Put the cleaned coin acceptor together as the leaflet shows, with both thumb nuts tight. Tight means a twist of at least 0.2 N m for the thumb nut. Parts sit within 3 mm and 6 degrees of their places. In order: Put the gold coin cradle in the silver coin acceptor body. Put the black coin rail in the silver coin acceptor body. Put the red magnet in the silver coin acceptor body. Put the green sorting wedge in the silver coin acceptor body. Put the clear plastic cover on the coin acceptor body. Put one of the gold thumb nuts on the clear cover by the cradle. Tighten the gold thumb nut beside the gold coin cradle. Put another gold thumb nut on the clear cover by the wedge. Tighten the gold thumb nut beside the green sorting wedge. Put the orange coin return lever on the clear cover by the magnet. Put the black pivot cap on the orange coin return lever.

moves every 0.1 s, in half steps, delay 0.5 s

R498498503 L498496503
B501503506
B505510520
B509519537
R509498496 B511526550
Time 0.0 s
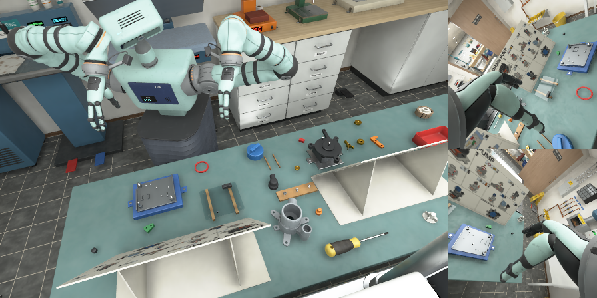C548 R408605384500600500483500401081t513490603i518589604m503589605e342568434 L493611397500600500517500599081t513510603i518411604m503410605e545614452

B512530558
B512531558
B511527550
B508519537
B504510519
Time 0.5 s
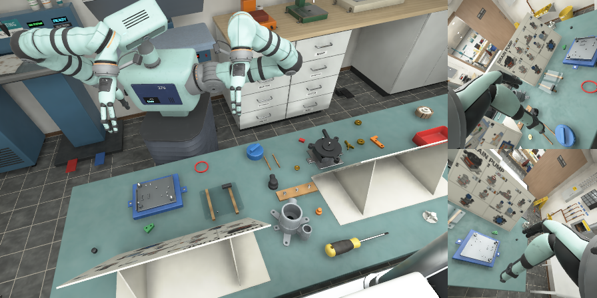C548 R426605379501600500493500400081t513490603i518589604m503589605e356568422 L508611401500600500507500600081t513510603i518411604m503410605e557614460

hold
hold
hold
hold
hold
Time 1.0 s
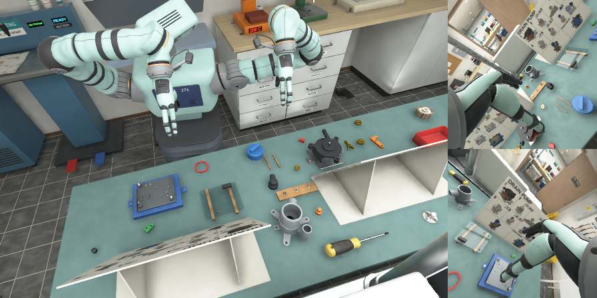C548 R459605376499600500509500400081t513490603i518589604m503589605e379568407 L536612410499600500491500600081t513510603i518411604m503410605e572613476

hold
hold
hold
hold
R482506496t500501500i500499500m500499500
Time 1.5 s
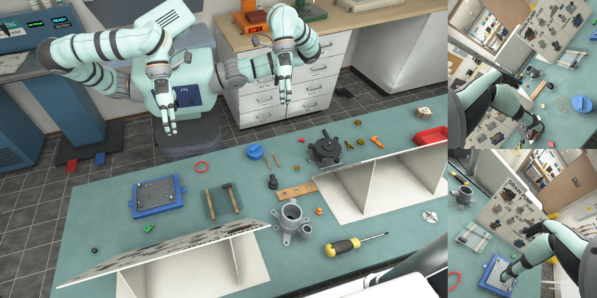C548 R458605376500600500509500400081t513490603i518589604m503589605e380568407 L536612410500600500491500600081t513510603i518411604m503410605e572614477

R463518488500498500500t500502501i500498501m500497500
R442524481t500509502i500494502m500495500
R427530474500498500500t500503501i500497501m500498500
R421534471500496500500t500504501i500498501
R418538471500496500500t500501500m500497500
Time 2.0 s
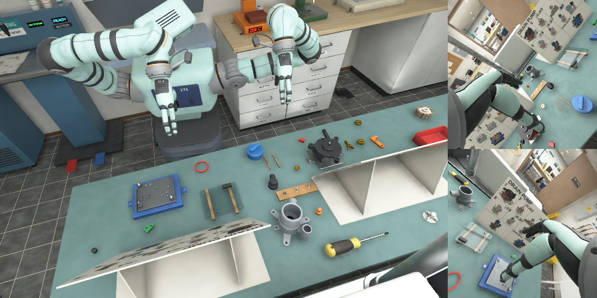C548 R456606375500600500509500400081t513490603i518588604m503589605e379569407 L535611410500600500491500600081t513510603i518411604m503410605e572614476

R417542470500496500500i500499499
R415542468t500502499i500498499m500495500
R414542467501498501500i500497499
R415540468501496501500t500508501i500496501m500497500
R415540471500496500500t500502500i500498500m500498500
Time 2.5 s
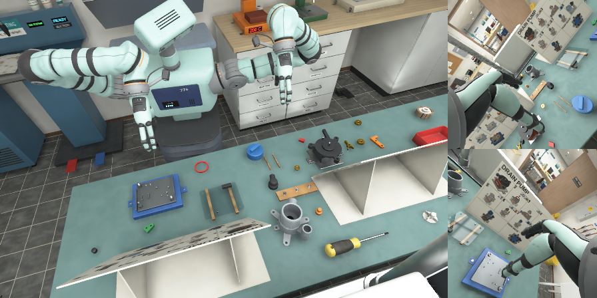C548 R437615368501600500512500401076t513496605i518584606m503585605e359576404 L535611410500600500491500600081t513510603i518411604m503410605e572614477

R414540473500496500500t500507501i500495501m500498500
R415540471t501519499i500487500m500493500
R418542468499498501500t500502500i500498500m500495500
R418540468499496501500m500499500
R417538473500496500500t499495499i500501499m500497500
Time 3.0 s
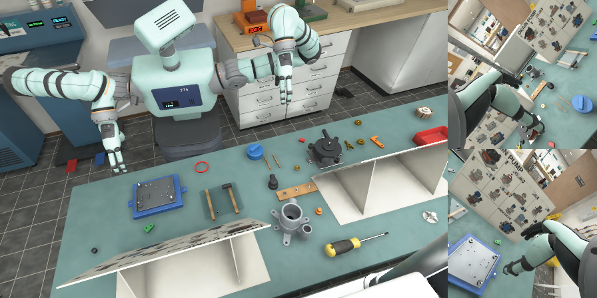C548 R414628358501600500516500401065t513502605i518579606m504580605e339587408 L535611410500600500491500600081t513510603i518411604m503410605e572614477

R415540471500496500500
R418540471t500500499i500500499
R429534474499498501500t500501500i500499500m500499500
R444526480t500506500i500496500m500498500
R460518486500498500500t500502500i500497500m500498500
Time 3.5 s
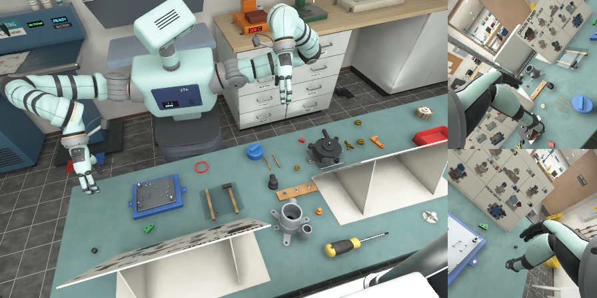C548 R391640350500600500520500402056t513506605i518574606m504575605e325597416 L535611410500600500491500600081t513510603i518411604m503410605e572614477

R472510491t500506500i500496500m500498500
R484504496t500499500i500499500
hold
Ri500501500
hold
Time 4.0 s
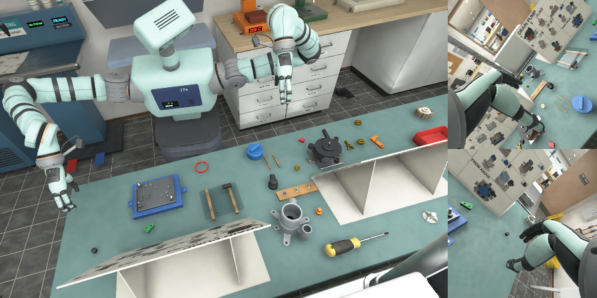C548 R374649343500600500522500402048t513510604i518570605m504571605e319602422 L535611410500600500491500600081t513510603i518411604m503410605e572614477

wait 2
R500494503
hold
R499496504
hold
R500496503
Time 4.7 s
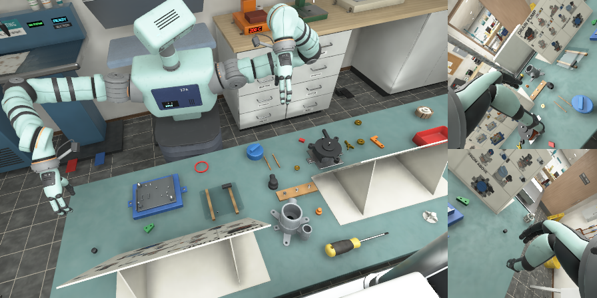C548 R372650342500600500522500402048t513509604i518569605m504570605e319603422 L535611410500600500491500600081t513510603i518411604m503410605e572614477

hold
Lm500501500
Li498500500m500513500
Li497500500m500540488
Li496500500m501546471
Li497500500m502534461
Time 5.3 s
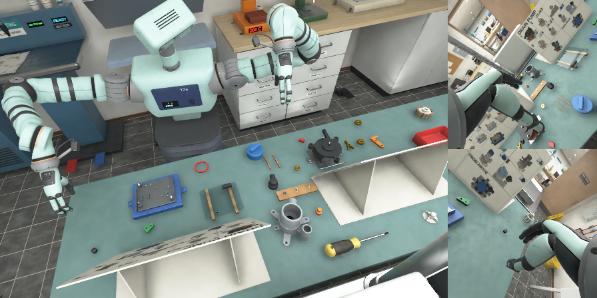C548 R372649342500600500522500402048t513509604i518569605m504570605e319603422 L535611410500600500491500600081t513510603i518411604m503410605e572614477

Lm502515470
Lm501504485
hold
hold
hold
L499500499501498501500
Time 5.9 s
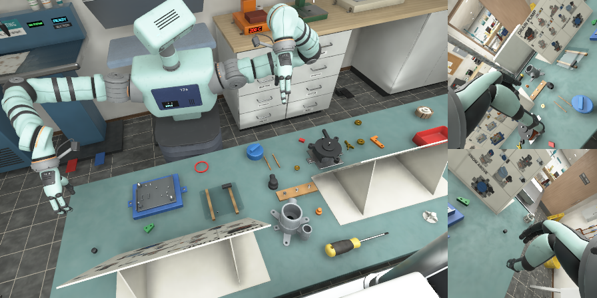C548 R372649342500600500522500402048t513509604i518569605m504570605e319603422 L535611410500600500491500600062t513510603i514411604m505461572e572614477

L500504492503494503500
L502510484504492504500
L503514477506488506500e500496483
L503520472508484506500
L506526466510480507500e496488479
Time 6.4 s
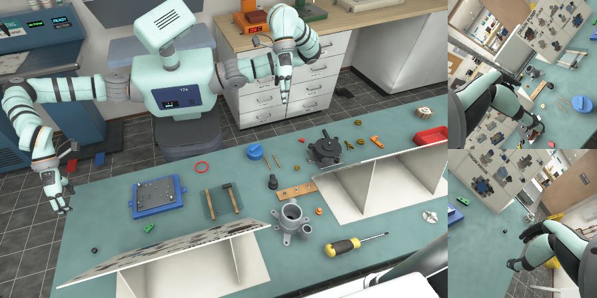C548 R372649342500600500522500402048t513509604i518569605m504570605e319603422 L535612410499600501490499600060t513510603i513412604m505463563e572613476

L512530463510474507500
L517534461510470504500e496486479
L524538462510466504500
L531540463508462503500e493480484
L544544468508458500500
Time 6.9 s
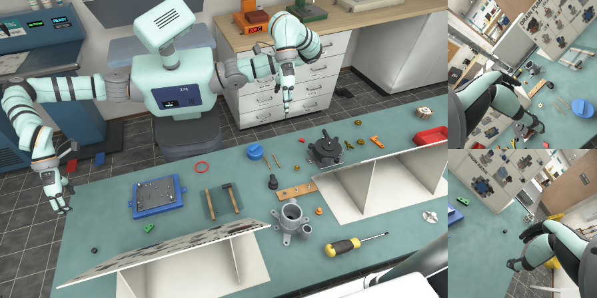C548 R372649342500600500522500402048t513509604i518569605m504570605e319602422 L536617402493599508477491597060t513511603i513412604m505463563e572611472

L554544472507454496500
L567544479506450494500
L578540491503448492500e493478499
L588538501500446489500e491476506
Re503500497 L597534513499444487500e489472511
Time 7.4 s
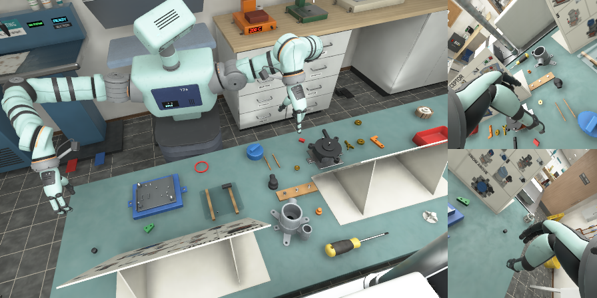C548 R372649342500600500522500402048t513509604i518569605m504570605e319603422 L544629391486598515447480582060t513511603i513412604m505463563e570606468

L602532526497446489500e487476515
Re503506497 L613530538496442487500e486480523
L616524552496442484500e490486527
L600518556497450486500e497492523
L587516560496456487500e498498518
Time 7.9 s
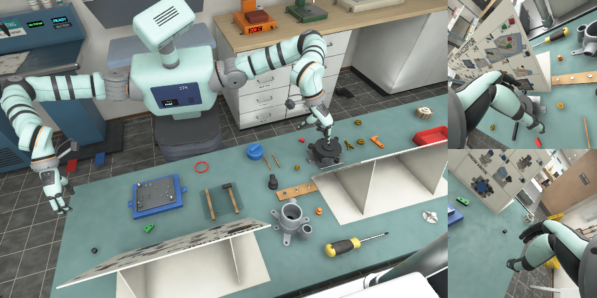C548 R372649342500600500522500402048t513509604i518569605m504570605e319601422 L565640388486598512414482548060t513511603i513412604m505463563e568600468

L576514560497462489500e500500520
L563514556499468490500e501504516
L552512547499474490500
L539510540499480493500e500504508
L527506530499484496500
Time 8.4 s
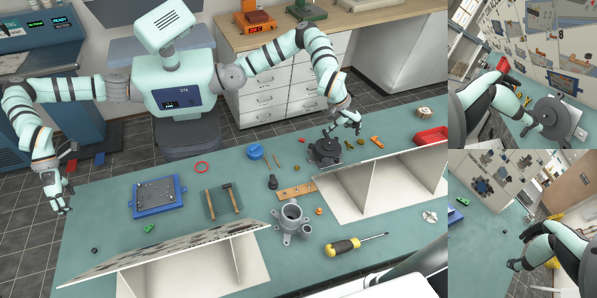C548 R372649342500600500522500403048t513509604i518569605m504570605e319602422 L593648400493600503400493501060t513511603i513412604m505463563e565596475

L515502518500490497500
hold
L499496504
hold
hold
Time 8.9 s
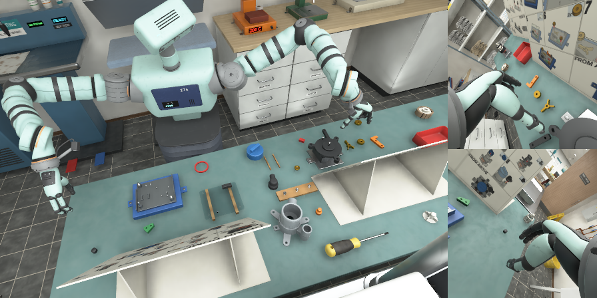C548 R372649342500600500522500402048t513509604i518569605m504570605e319602422 L607652412499600500402499478060t513511603i513412604m505463563e565596479

hold
hold
L500496503
L499494504
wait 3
L499516501t500495501i500505501
L500538503t500493501i500508501
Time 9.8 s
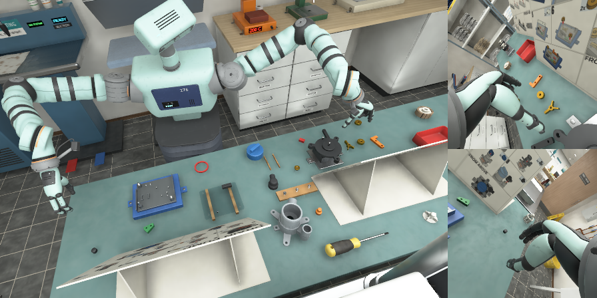C548 R372649342500600500522500402048t513509604i518569605m504570605e319602422 L607652413499600500403499477060t513511603i513412604m505463563e564595479

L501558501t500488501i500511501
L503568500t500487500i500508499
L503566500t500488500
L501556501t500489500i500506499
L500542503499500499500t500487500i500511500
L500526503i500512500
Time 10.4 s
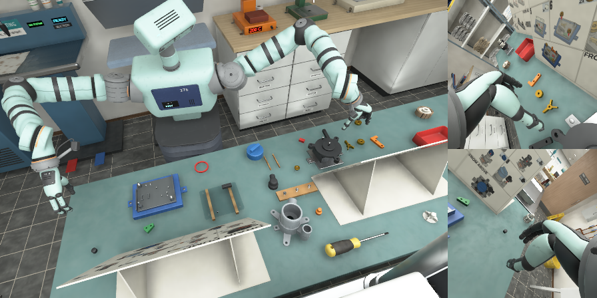C548 R372649342500600500522500402048t513509604i518569605m504570605e319602422 L608660413499600500403499477048t513503605i513421607m505463563e565597478

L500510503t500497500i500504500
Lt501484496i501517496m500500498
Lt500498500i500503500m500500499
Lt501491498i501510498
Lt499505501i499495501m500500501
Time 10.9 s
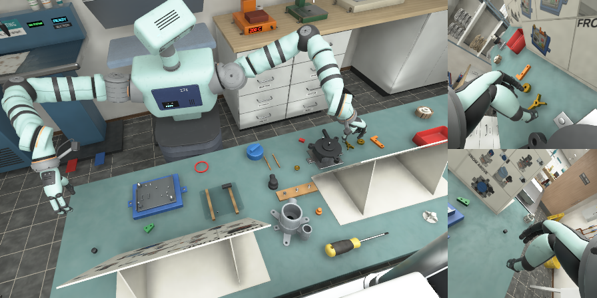C548 R372649342500600500522500402048t513509604i518569605m504570605e319602422 L608674413500600500403500477024t513486605i513434606m505463563e568600474

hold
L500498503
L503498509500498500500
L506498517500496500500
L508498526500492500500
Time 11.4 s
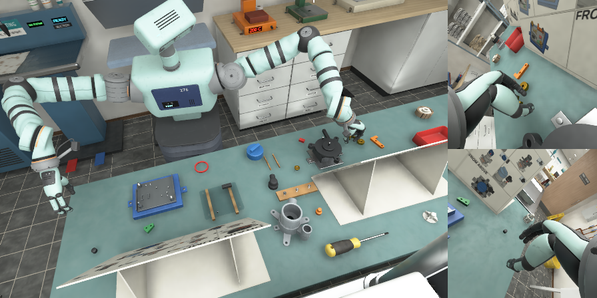C548 R372649342500600500522500402048t513509604i518569605m504570605e319602422 L608675413500600500403500477008t513475603i514446604m505463562e568601474

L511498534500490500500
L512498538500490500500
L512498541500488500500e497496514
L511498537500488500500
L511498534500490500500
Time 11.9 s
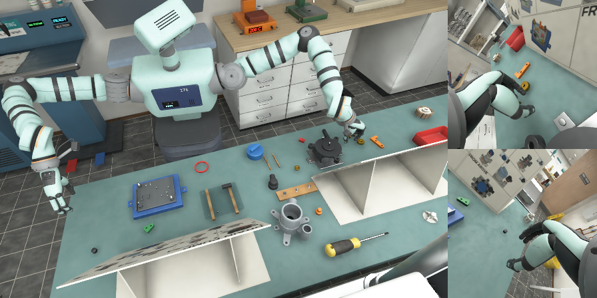C548 R372649342500600500522500402048t513509604i518569605m504570605e319602422 L610675415500600500403500474016t513481604i513441605m505463562e567599475

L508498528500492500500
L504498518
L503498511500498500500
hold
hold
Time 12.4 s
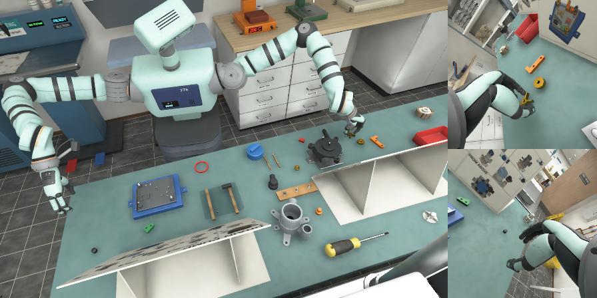C548 R372649342500600500522500402048t513509604i518569605m504570605e319602422 L613676425500600500407499464016t513481604i513441605m505463562e565597479

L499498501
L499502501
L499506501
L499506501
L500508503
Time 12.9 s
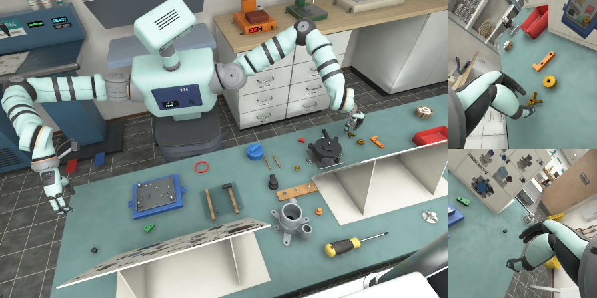C548 R372649342500600500522500402048t513509604i518569605m504570605e319602422 L614676428499600500408499461016t513481604i513441605m505463562e565596479

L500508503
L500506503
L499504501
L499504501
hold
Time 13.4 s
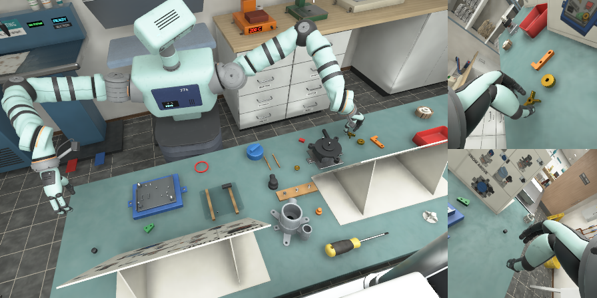C548 R372649342500600500522500402048t513509604i518569605m504570605e319602422 L615678428499600500408499461016t513481604i513441605m505463562e566597479

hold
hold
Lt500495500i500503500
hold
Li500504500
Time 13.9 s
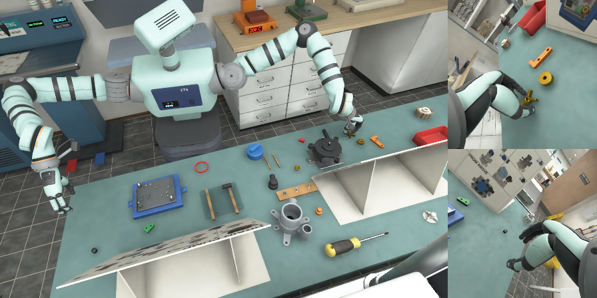C548 R372649342500600500522500402048t513509604i518569605m504570605e319602422 L615680428499600500408499461016t513481604i513441605m505463562e566598478

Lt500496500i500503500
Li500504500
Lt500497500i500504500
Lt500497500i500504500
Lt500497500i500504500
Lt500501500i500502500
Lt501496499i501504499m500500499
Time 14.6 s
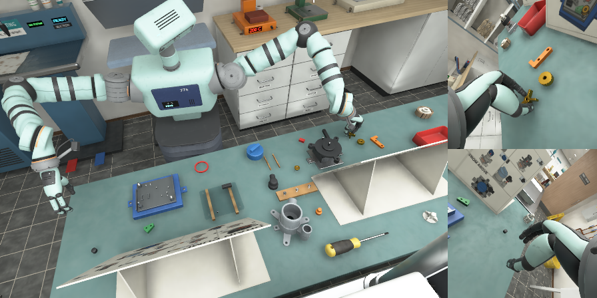C548 R372649342500600500522500402048t513509604i518569605m504570605e319602422 L615680428499600500408499461008t513475604i513445605m505463562e566598478

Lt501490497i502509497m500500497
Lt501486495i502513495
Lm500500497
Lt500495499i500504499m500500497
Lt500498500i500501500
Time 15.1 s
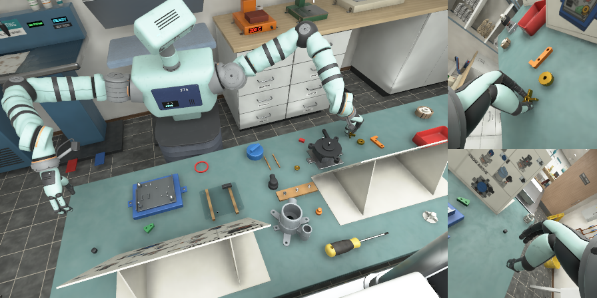C548 R372649342500600500522500402048t513509604i518569605m504570605e319602422 L615680428499600500408499461004t513473604i513449605m505463562e566598478

Lm500500497
Lt501496499i501503499
L499494501m500500498
L499488501m500500498
L499480501i500504499
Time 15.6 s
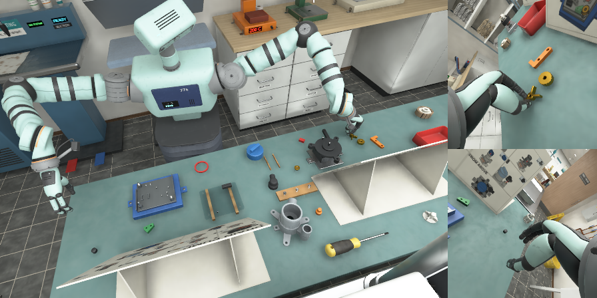C548 R372649342500600500522500402048t513509604i518569605m504570605e319602422 L615680428499600500408499461000t513468603i514453604m506463558e566598478

L497474503
L499470504
L500468503
L500468503
L500474503
